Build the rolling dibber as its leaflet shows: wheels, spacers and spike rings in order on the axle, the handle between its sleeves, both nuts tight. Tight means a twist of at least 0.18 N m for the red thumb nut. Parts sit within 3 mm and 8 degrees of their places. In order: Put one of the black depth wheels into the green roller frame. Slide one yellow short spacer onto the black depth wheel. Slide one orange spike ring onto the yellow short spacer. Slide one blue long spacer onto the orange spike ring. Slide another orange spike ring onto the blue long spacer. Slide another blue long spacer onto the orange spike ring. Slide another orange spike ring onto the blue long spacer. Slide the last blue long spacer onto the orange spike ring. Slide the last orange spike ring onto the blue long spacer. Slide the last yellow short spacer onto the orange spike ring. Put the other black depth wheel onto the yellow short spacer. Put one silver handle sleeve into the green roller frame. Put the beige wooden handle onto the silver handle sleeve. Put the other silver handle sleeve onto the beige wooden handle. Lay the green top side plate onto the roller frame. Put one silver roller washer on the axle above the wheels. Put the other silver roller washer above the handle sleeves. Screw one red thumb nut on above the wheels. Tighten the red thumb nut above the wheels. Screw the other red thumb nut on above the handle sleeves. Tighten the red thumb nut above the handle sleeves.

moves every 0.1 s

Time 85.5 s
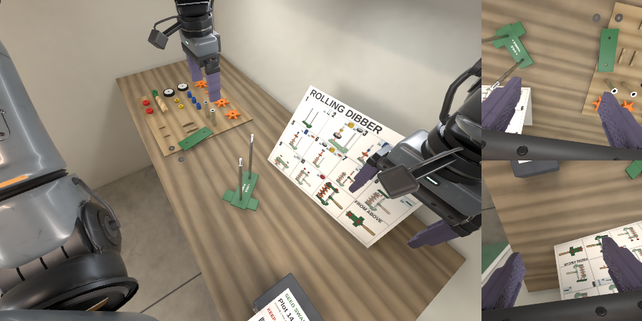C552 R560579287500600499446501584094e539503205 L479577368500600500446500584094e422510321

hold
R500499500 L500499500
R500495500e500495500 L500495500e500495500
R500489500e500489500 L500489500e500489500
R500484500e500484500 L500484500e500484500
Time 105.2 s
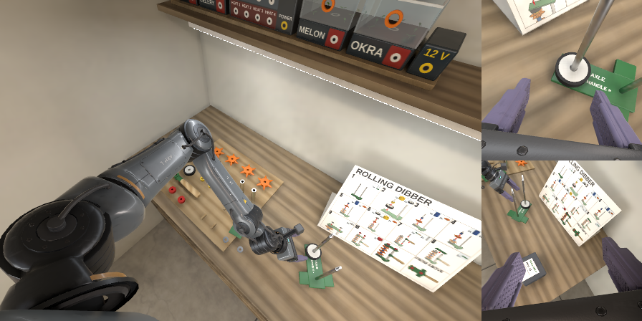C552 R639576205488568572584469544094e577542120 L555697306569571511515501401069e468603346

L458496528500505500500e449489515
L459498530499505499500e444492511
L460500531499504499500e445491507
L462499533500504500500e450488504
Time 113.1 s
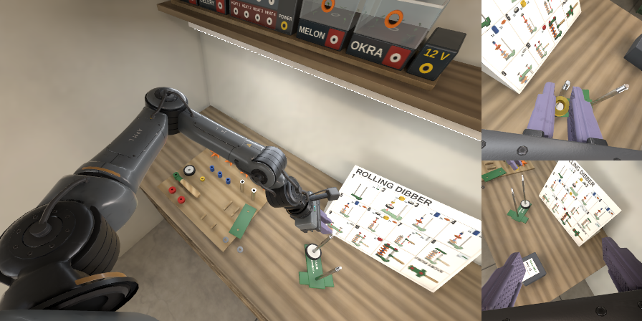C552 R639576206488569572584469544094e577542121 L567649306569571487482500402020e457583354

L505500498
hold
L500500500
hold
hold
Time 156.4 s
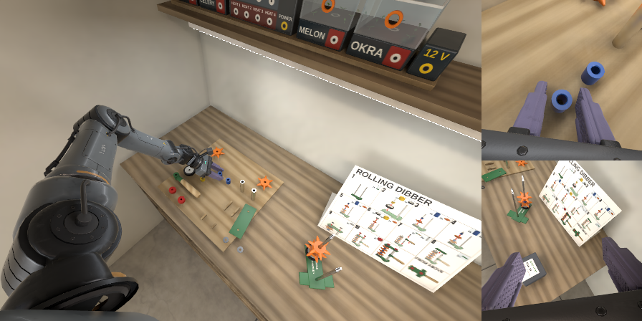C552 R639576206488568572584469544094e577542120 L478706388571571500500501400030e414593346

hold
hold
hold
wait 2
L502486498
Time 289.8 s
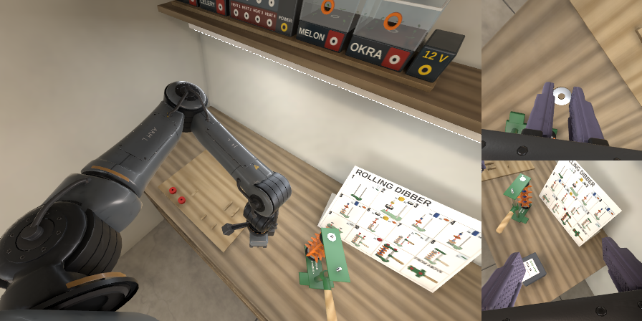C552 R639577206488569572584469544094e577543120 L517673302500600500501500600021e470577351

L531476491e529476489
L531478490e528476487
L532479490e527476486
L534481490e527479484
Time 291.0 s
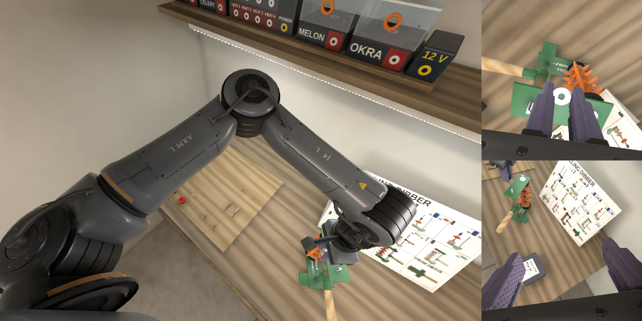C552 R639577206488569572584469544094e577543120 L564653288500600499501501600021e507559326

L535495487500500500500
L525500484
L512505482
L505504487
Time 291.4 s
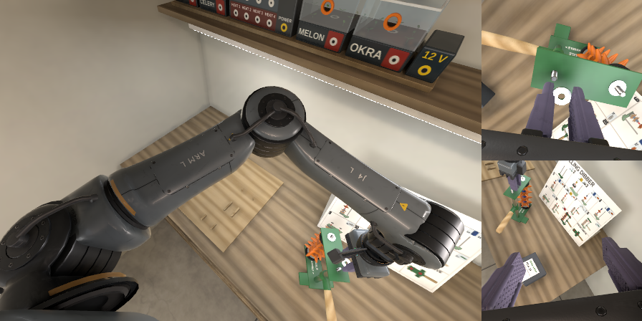C552 R639577206488569572584469544094e577543120 L575653281500600499501501600021e516560316

L502501495
L501500499
hold
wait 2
L499500500
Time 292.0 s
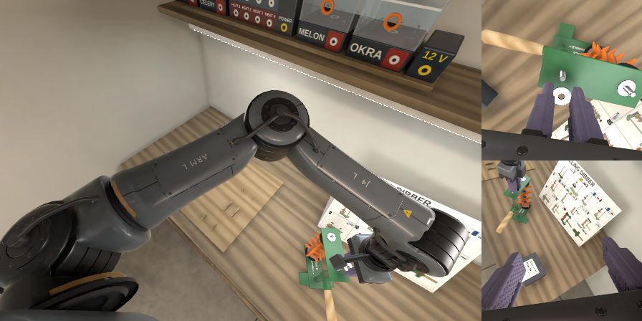C552 R639577206488568572584469544094e577543120 L576654279500600499501501600021e516561315

L496500500e499495500
L495500500e498496502
L495500500
L495501500
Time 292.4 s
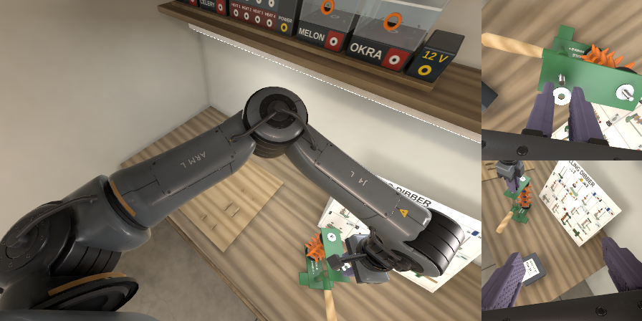C552 R639577206488568572584469544094e577543120 L574654279500600499501501600021e516560316

L495501499
L494501499
L494501499
L496501500
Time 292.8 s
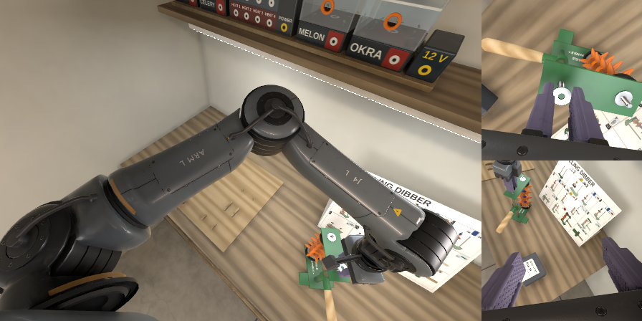C552 R639577206488568572584469544094e577543120 L572654279500600499501501600021e515560318

L498502500
L500502500
L500502500
L500502500
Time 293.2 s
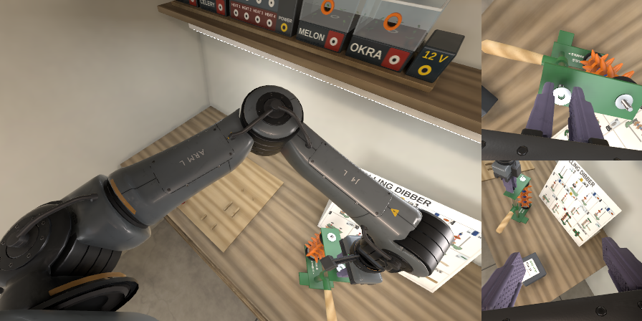C552 R639577206488568572584469544094e577543120 L571655279500600499501501600021e514561318

L500502500
L500502500
L500504500
L500505500
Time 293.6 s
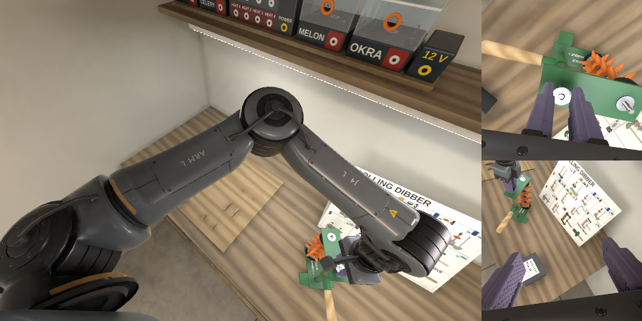C552 R639577206488568572584469544094e577543120 L571656279500600499501501600021e515561318

L500505500
L500505500
L500504500
L500504500
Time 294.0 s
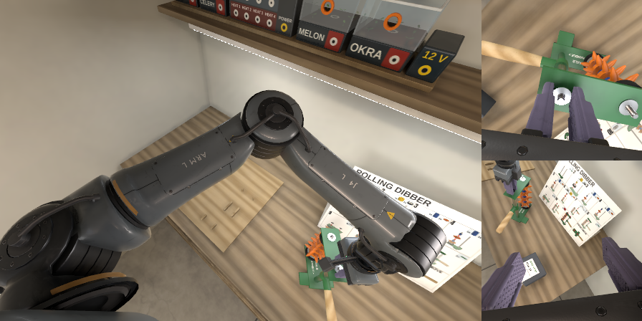C552 R639577206488568572584469544094e577543120 L571658279500600499501501600021e515563318

L500504500
L500503500
L500503500
hold
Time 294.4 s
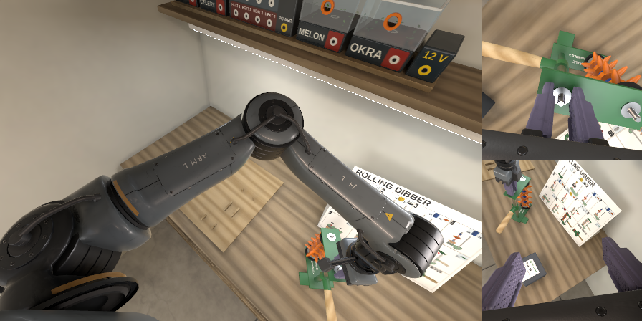C552 R639577206488568572584469544094e577543120 L571660279500600499501501600021e515564318

hold
L500501500500500500519
hold
hold
hold
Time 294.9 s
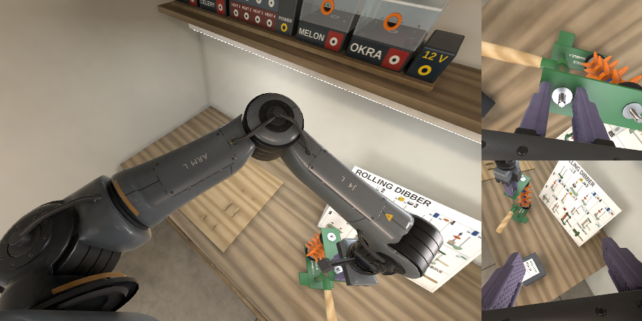C552 R639577206488568572584469544094e577543120 L571660279500600499501501600036e515564318

L500501501
hold
L499498502500500500508
L495487504
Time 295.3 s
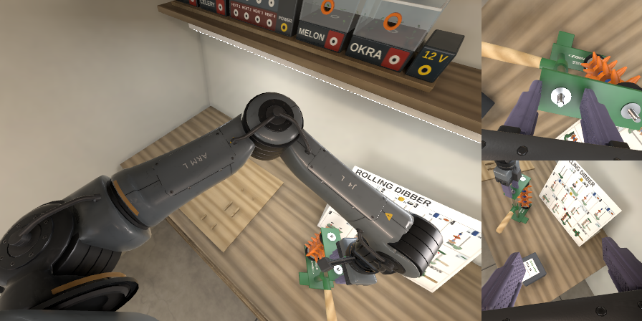C552 R639577206488568572584469544094e577543120 L571659279500600500501500600048e515564318

L489477507
L475485515500499500500e480487523
L461500523e472494532
L455511527500498501500e468502535
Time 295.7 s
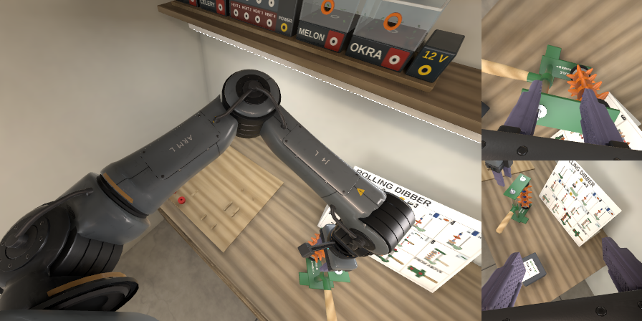C552 R639577206488568572584469544094e577543120 L558655287500600500500500600048e506559328

L455515527e465506535
L455516525500499500500e465508531
L455515524500498500500e464507528
L456515524e463507525
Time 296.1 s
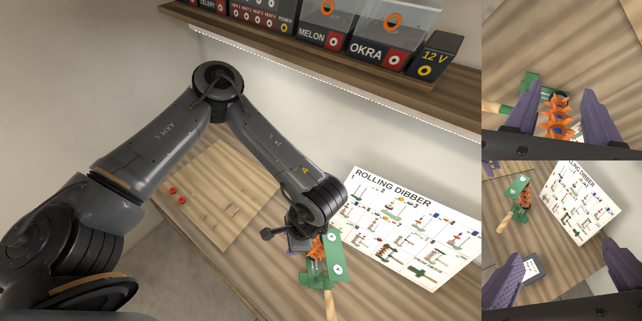C552 R639577206488568572584469544094e577543120 L538662298500600500497500600048e490562341

L457515524500498501500e461508523
L456516525e459508521
L455516526500498500500e455508519
L455515526
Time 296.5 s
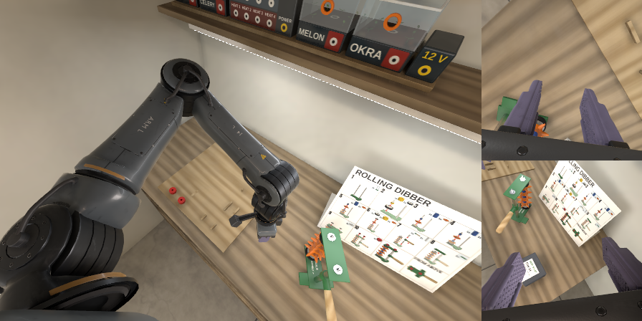C552 R639577206488568572584469544094e577543120 L520668307500600500494500600048e471566350

L456514524500499500500
L457513524500498500500
L456515524
Re500500500 L455516525500498501500e441517502
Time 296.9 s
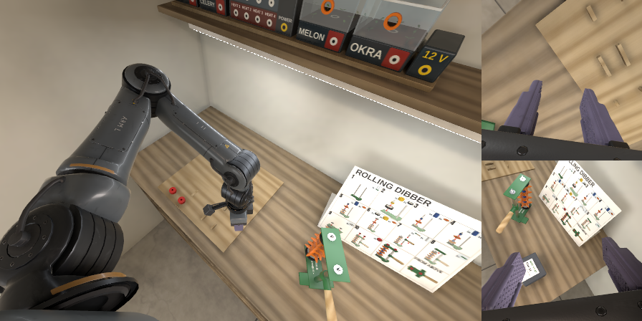C552 R639577206488568572584469544094e577543120 L498675319500600499492501600048e447570355

L456516525e438520497
L456514525500498500500e438514491
L456513525e441509486
L456514525501498500500
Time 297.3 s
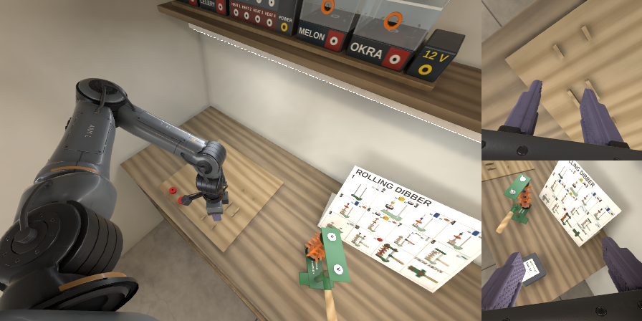C552 R639577206488568572584469544094e577543120 L478681330500600499489501599048e420577351

L456517525
L455517525500499500500
L455517525500498500500
L455517526
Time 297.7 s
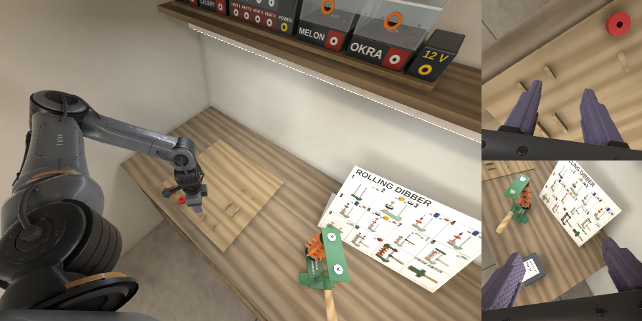C552 R639577206488568572584469544094e577543120 L458689341500600499486501599048e399578341

L456516526500498500500
L458516525
L461517523501498500500
L470520517e497495498
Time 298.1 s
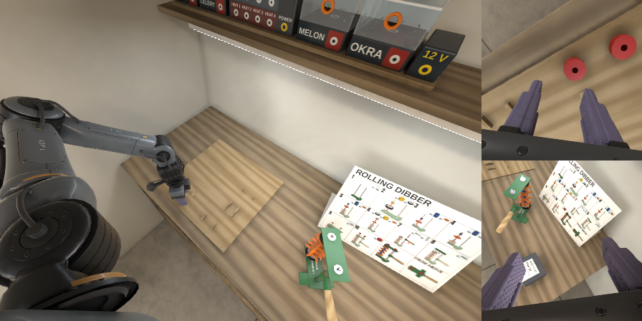C552 R639577206488568572584469544094e577543120 L442695350500600499484501599048e389577334

L480521510e506496505
L491514504
hold
L500500500
hold
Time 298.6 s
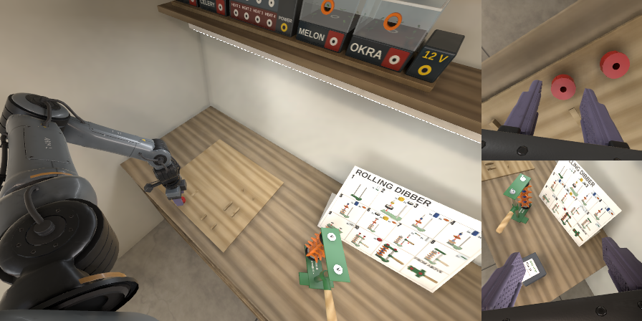C552 R639577206488568572584469544094e577543120 L436702352500600500484500599048e391576335

L500501500
L500508501
L501516502
L501517501
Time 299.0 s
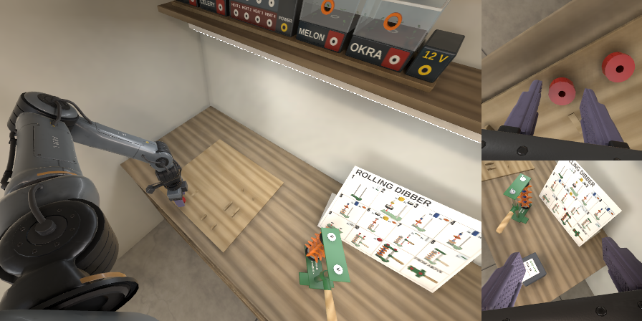C552 R639577206488568572584469544094e577543120 L436706353500600500484500599048e394577337

L500514500e513501510
L500508500
hold
hold
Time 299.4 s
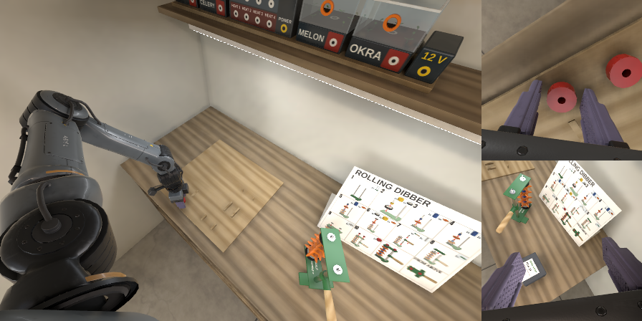C552 R639577206488568572584469544094e577543120 L436710353500600500484500599048e398578340

L499499499500500500470
hold
L500500500
hold
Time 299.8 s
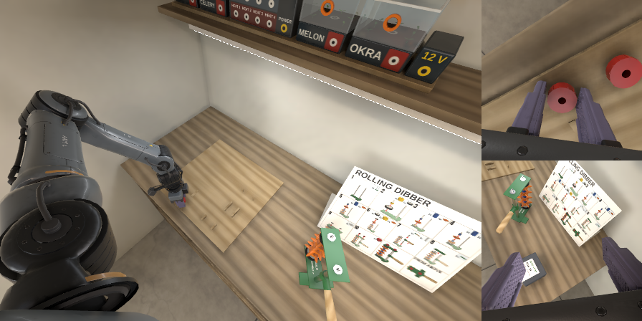C552 R639577206488568572584469544094e577543120 L436710353500600500484500599032e398578340

hold
hold
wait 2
L504485499
L509471497
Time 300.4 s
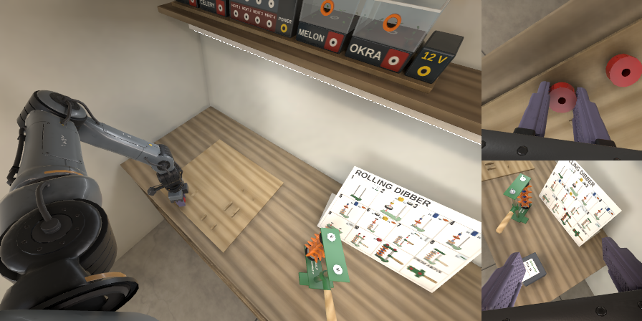C552 R639577206488569572584469544094e577543120 L437707353500600500484500599030e396577339

L518467494
L530469490
L540475488
L546481487
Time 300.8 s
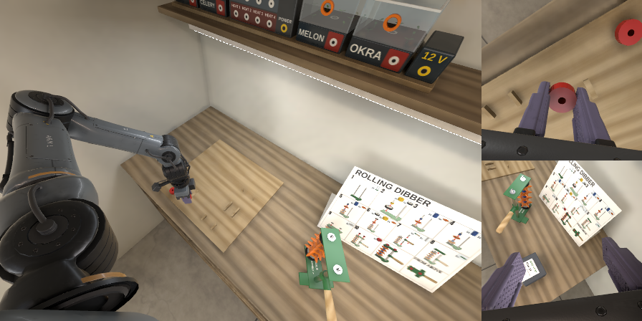C552 R639577206488568572584469544094e577543120 L447695350500600500484500599030e395576338

L549485485
L549486485
L549485485
L549484485
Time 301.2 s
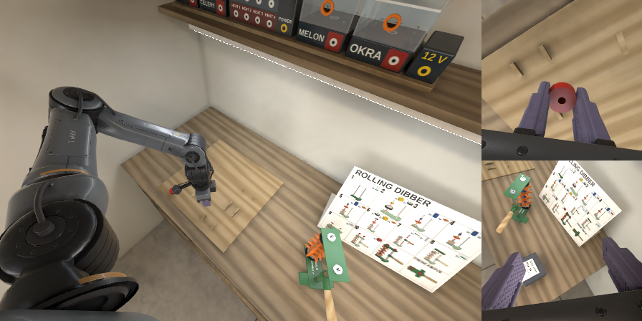C552 R639577206488569572584469544094e577543120 L468688344500600500484500599030e409579346

L549484485
L549483485
L547483485
L546483484
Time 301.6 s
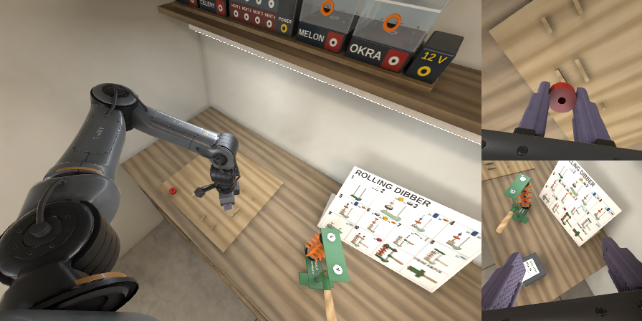C552 R639577206488569572584469544094e577543120 L490680337500600500484500599030e428581353

L546483483
L547483483
L548483484e550490501
L548483485e554480497
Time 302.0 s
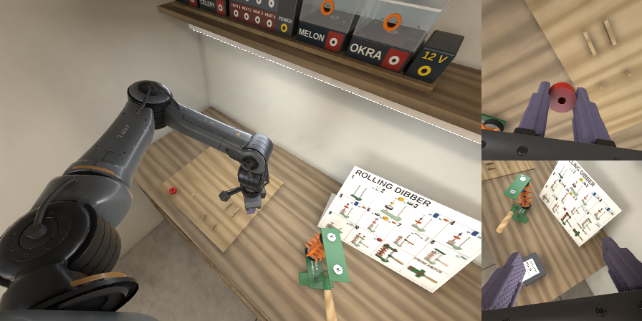C552 R639577206488569572584469544094e577542120 L513671329500600500484500599030e450578355

L548482485e552477493
L548484484e549478490
L547485484e549478485
L549482485e545479483
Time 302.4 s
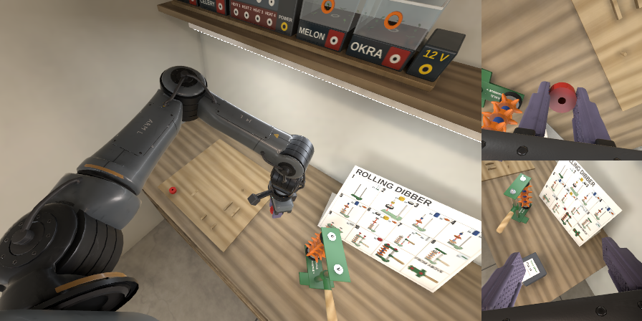C552 R639577206488569572584469544094e577543120 L535664323500600500484500599030e473569350

L549483485e544484479
L546484484e540482477
L546483485500500499500e540483473
L547484485e538490472
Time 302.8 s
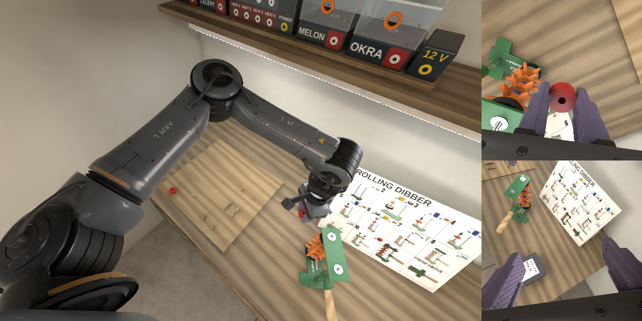C552 R639577206488569572584469544094e577543120 L556656317500600500484500599030e492561340

L547485483e538496469
L545486481e536498467
L533494481e528500472
L519502483
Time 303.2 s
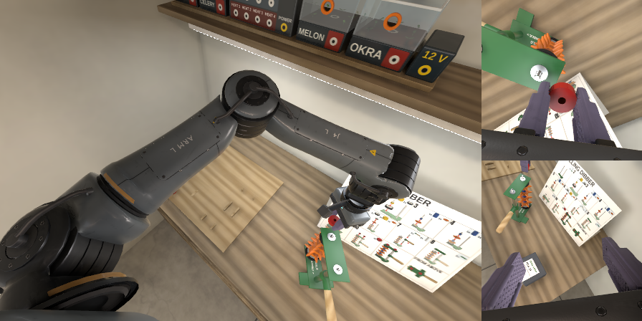C552 R639577206488569572584469544094e577543120 L575651309500600500484500599030e507560327

L508504490
L502502496
L500501499
hold
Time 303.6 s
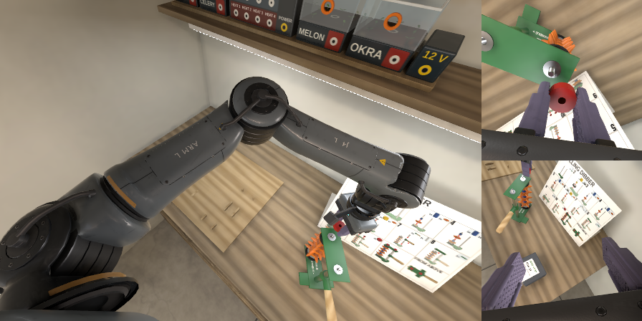C552 R639577206488568572584469544094e577543120 L577652306501600500484500599030e509561325

hold
hold
L498500498
L497501496
L497501496
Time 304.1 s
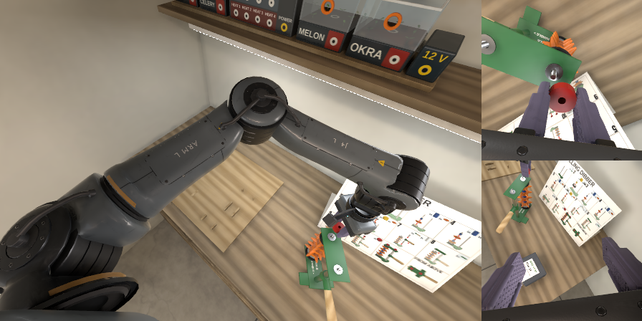C552 R639577206488568572584469544094e577543120 L576652305501600500484500599030e509561325

L497501496
L496501496
L496501496
L496501496
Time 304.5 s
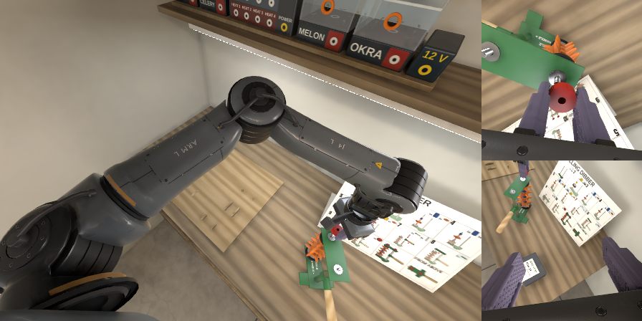C552 R639577206488568572584469544094e577543120 L575653303501600500484500599030e509561326

L497501496
L497501496
L497501497
L498502498
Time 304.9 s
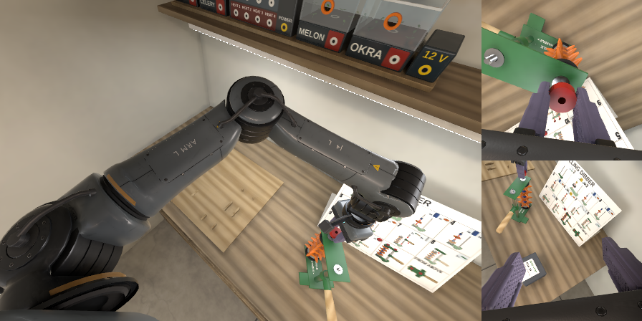C552 R639577206488568572584469544094e577543120 L573654302501600500484500599030e508561326

L500502499
L500502500500496500500
L500502500500492500500
L500503500500488500500
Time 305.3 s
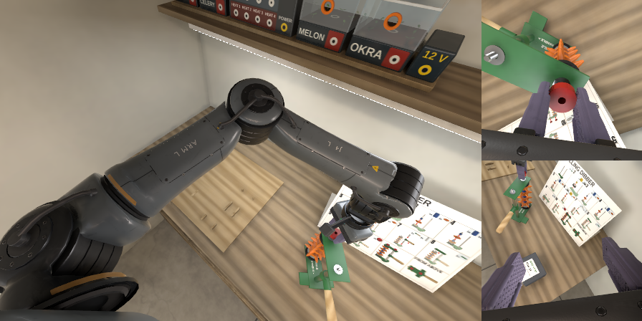C552 R639577206488568572584469544094e577543120 L573654301501600500475500597030e508562326

L500503500500485500500
L500502501500484500500
L500502501500485500500
L500503500500490500500
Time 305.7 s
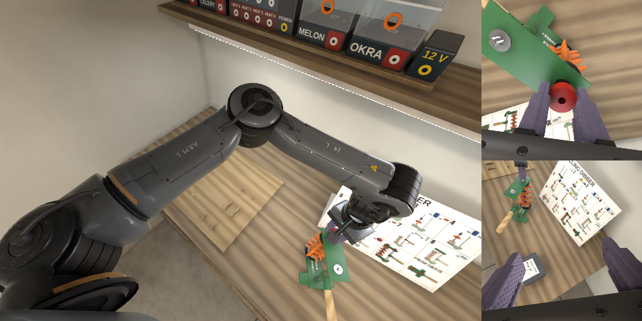C552 R639577206488568572584469544094e577543120 L573656301500600500454500589030e508565327

L500503500500495500500
L500503500500505500500e501496498
L500503500500514500500
L500503499500518500500
